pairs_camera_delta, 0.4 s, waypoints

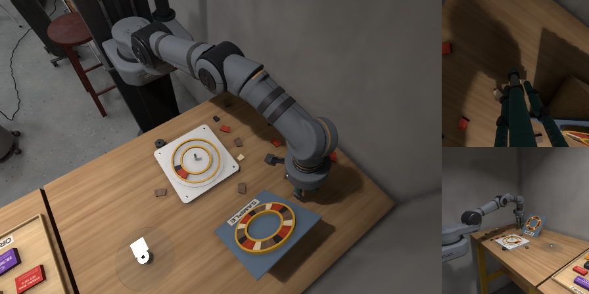R 249 128 666, 27 49 83, 33 76 -55, 36. Base. Camera 681, 2 -46 -89

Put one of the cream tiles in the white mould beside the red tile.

position x=-2 y=+7 z=+13 rotation rx=+0.0 ry=-0.2 rz=-0.5 | base forward=+0 left=+0 turn_left=+0.0
